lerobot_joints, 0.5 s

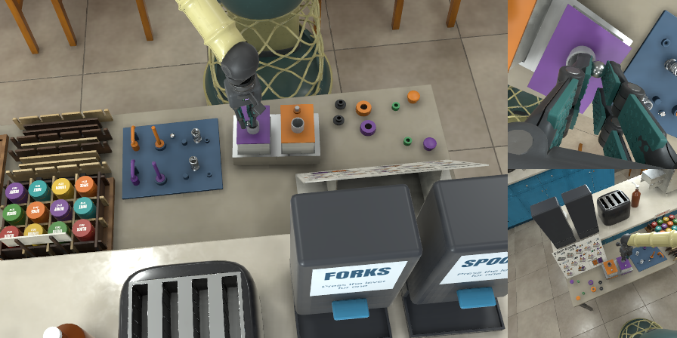R joints 148 13 30 103 -32 -56 27, 708 -67 976, 1 -1 -100, 22 -97 1, 14. Torso joints 480. Camera 1534 -13 2289, -46 -3 -89, 5 100 -5
{"j1.pos": 147.8, "j2.pos": 12.6, "j3.pos": 30.4, "j4.pos": 103.4, "j5.pos": -31.6, "j6.pos": -56.5, "j7.pos": 26.9, "grip.pos": 12, "t1.pos": 480.1}

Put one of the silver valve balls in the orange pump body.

{"j1.pos": 147.0, "j2.pos": 1.9, "j3.pos": 33.4, "j4.pos": 98.8, "j5.pos": -23.2, "j6.pos": -55.1, "j7.pos": 42.4, "grip.pos": 8, "t1.pos": 480.9}
